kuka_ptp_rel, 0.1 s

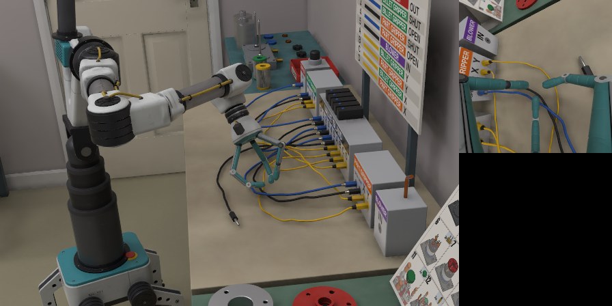R joints 94 104 -85 123 -129 94 76, 370 -638 59, 15 -63 -77, -47 64 -61, 30, tips 0 -21 168, 19 11 168, -18 11 168. Torso joints 249. Base. Camera -253 -1905 877, 33 83 -45, 91 -40 -6

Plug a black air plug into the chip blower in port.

PTP_REL {A1 0.13, A2 0.44, A3 -0.16, A4 -0.06, A5 1.32, A6 0.73, A7 3.53}
